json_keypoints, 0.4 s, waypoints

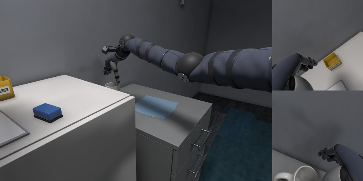R 792 -424 142, 13 -3 -99, 97 -21 13, 96, tips 15 -12 123, 21 106 124, 4 106 125, -13 107 122, -28 104 102. L 608 59 474, 0 0 -100, -100 0 0, 96, tips 15 12 123, 21 -106 124, 4 -106 125, -13 -107 122, -28 -104 102. Camera 180 142 388, 58 -73 -37, -79 -62 -1
{"right": {"points": [776.1, -420.0, 260.6, 735.6, -411.8, 133.8, 848.1, -435.7, 149.5], "thumb": [15.0, -12.1, 123.0], "index": [21.1, 105.7, 124.2], "middle": [4.0, 106.3, 125.3], "ring": [-12.5, 106.7, 121.6], "little": [-28.1, 104.4, 102.2]}, "left": {"points": [608.1, 58.8, 594.2, 550.0, 58.8, 474.2, 666.0, 58.9, 474.2], "thumb": [15.1, 12.0, 123.1], "index": [21.1, -105.7, 124.2], "middle": [4.0, -106.2, 125.3], "ring": [-12.5, -106.9, 121.5], "little": [-28.1, -104.4, 102.2]}}

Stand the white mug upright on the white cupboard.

{"right": {"points": [777.6, -421.4, 190.6, 737.4, -413.1, 63.8, 849.8, -437.1, 79.7], "thumb": [14.9, -12.0, 123.1], "index": [21.1, 105.6, 124.2], "ring": [-12.6, 106.7, 121.6]}, "left": {"points": [608.0, 58.7, 594.2, 550.0, 58.7, 474.3, 666.0, 58.8, 474.2]}}
